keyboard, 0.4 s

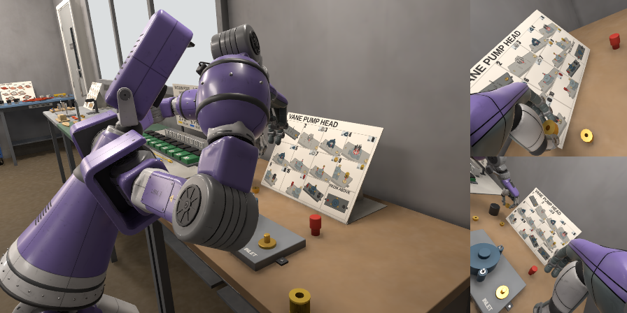R 52 195 720, 0 100 0, 60 0 80, 52, tips 15 13 124, 23 80 125, 6 81 125, -10 40 66. L 40 379 1232, 0 100 1, -98 0 19, 19, tips 16 -31 124, 24 -65 125, 6 -66 125, -11 -43 56. Base. Camera 517, -2 30 95, 100 7 0

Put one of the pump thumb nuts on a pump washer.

L> a7 f1 s92 e7 x15
